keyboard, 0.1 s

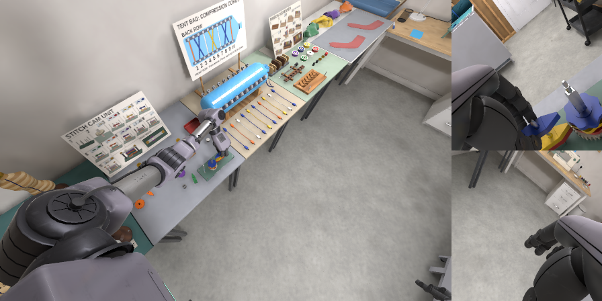R 509 587 -156, 0 100 0, 71 0 71, 96, tips 15 -12 123, 26 105 124, 5 106 125, -16 106 122, -40 102 103. L -28 825 422, 0 100 -3, -65 2 76, 14, tips 15 -32 124, 22 -60 125, 5 -60 125, -12 -43 55, -28 -40 51. Base. Head 45 62. Camera 916, 0 88 47, 100 0 0

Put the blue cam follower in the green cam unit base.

L> x1 thumb 0 4 1 index 0 -3 1 middle 0 -1 0
